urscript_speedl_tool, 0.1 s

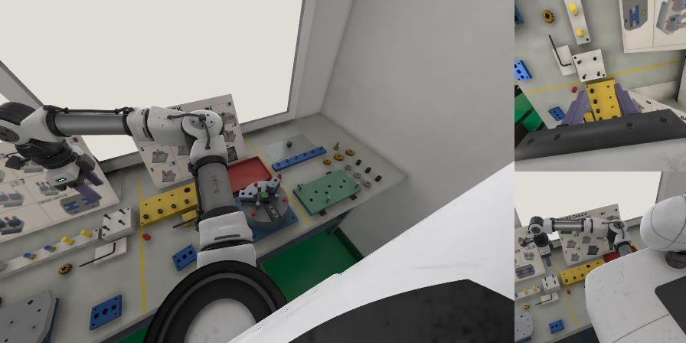R -479 417 297, 0 100 0, -45 0 89, 50. Base. Head -26 49. Camera 1450, 0 75 66, 100 0 0

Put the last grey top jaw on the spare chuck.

speedl(in_tool([0.000, 0.000, 0.000, 0.00, 0.00, 0.00]), a=5)
rq_move(140)
set_base([-0.005, 0.202, 0.00])
set_head([0.00, 0.00])
